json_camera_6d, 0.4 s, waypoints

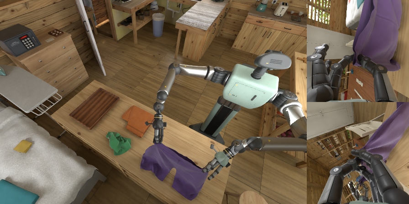R 28 266 958, -4 99 -11, 28 11 95, 0, tips 0 0 141, 23 -7 142, 0 14 151, -23 -8 141. L 317 406 858, -76 64 14, 27 11 96, 0, tips 0 8 145, 23 -78 145, 0 -9 148, -23 -78 145. Base. Camera 1312, 2 -60 -80
{"right": {"position": [0.028, 0.266, 0.958], "rotation": [-0.960, -0.007, 0.279, 0.276, 0.114, 0.954], "gripper": 0.000, "thumb": [0.000, 0.000, 0.141], "index": [0.023, -0.007, 0.142], "middle": [0.000, 0.014, 0.151], "ring": [-0.023, -0.008, 0.141]}, "left": {"position": [0.317, 0.406, 0.858], "rotation": [-0.597, -0.760, 0.254, 0.268, 0.110, 0.957], "gripper": 0.000, "thumb": [0.000, 0.008, 0.145], "index": [0.023, -0.078, 0.145], "middle": [0.000, -0.009, 0.148], "ring": [-0.023, -0.078, 0.145]}, "base": [0.000, 0.000, 0.000]}

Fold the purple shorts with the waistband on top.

{"right": {"position": [0.056, 0.256, 1.027], "rotation": [-0.954, -0.002, 0.300, 0.299, 0.060, 0.952], "gripper": 0.000, "thumb": [0.000, 0.013, 0.133], "index": [0.023, -0.007, 0.142], "middle": [0.000, -0.011, 0.140], "ring": [-0.023, -0.009, 0.141]}, "left": {"position": [0.345, 0.398, 0.928], "rotation": [-0.607, -0.758, 0.238, 0.297, 0.062, 0.953], "gripper": 0.000, "thumb": [0.000, -0.016, 0.132], "index": [0.023, -0.078, 0.145], "middle": [0.000, 0.028, 0.125], "ring": [-0.023, -0.078, 0.145]}, "base": [0.000, 0.000, 0.000]}
